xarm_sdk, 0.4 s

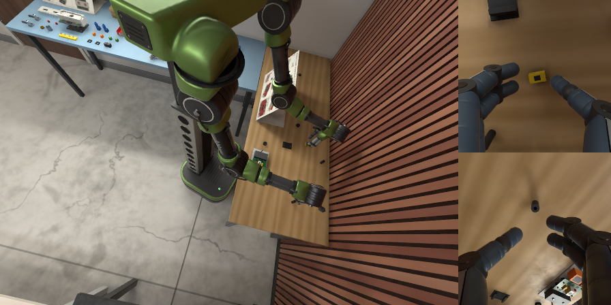R 583 -103 126, 0 0 -100, -59 -81 0, 27, tips 0 -23 145, 12 22 147, -12 22 147. L 515 284 63, -25 -11 -96, -10 99 -9, 36, tips 0 27 146, 12 -26 146, -12 -26 146. Base. Camera 254 -494 1069, -11 39 -91, 86 50 11
right.set_servo_cartesian([583.0, -103.4, 126.3, 179.9, 0.2, -35.9])
right.set_gripper_position(184)
right.move_thumb(0.0, -22.7, 145.3)
right.move_index(11.5, 21.7, 146.7)
right.move_middle(-11.5, 21.7, 146.7)
left.set_servo_cartesian([514.8, 283.9, 63.4, -174.8, -15.2, -175.5])
left.set_gripper_position(240)
left.move_thumb(0.0, 27.1, 145.5)
left.move_index(11.5, -25.6, 146.3)
left.move_middle(-11.5, -25.7, 146.3)
base.move(0.0, 0.0, 0.0)

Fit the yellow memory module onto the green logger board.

right.set_servo_cartesian([583.2, -103.5, 126.1, 179.9, 0.2, -35.9])
right.set_gripper_position(188)
right.move_thumb(0.0, -22.9, 145.3)
right.move_index(11.5, 22.5, 146.5)
right.move_middle(-11.5, 22.1, 146.8)
left.set_servo_cartesian([516.4, 285.4, 50.5, -175.4, -15.1, -175.3])
left.set_gripper_position(239)
left.move_thumb(0.0, 27.3, 145.3)
left.move_index(11.5, -26.0, 146.4)
left.move_middle(-11.5, -25.9, 146.2)
base.move(0.0, -0.1, 0.0)
